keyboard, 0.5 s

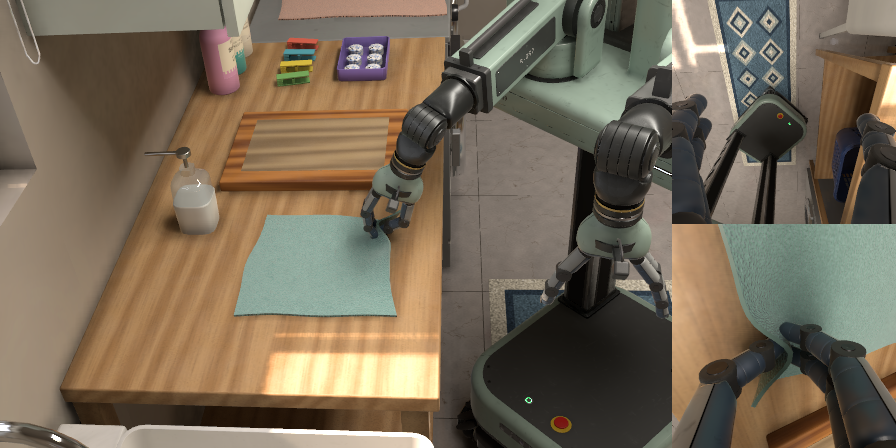R -12 1017 1245, -37 93 7, -91 -37 16, 0, tips 0 -6 146, 12 4 146, -12 4 147. L 291 845 850, 0 100 0, -98 0 19, 126, tips 0 75 145, 12 -74 147, -12 -74 147. Camera 1051, -6 62 78, 100 9 0

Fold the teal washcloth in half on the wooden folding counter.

R> a36 r46 w6 k2 l9
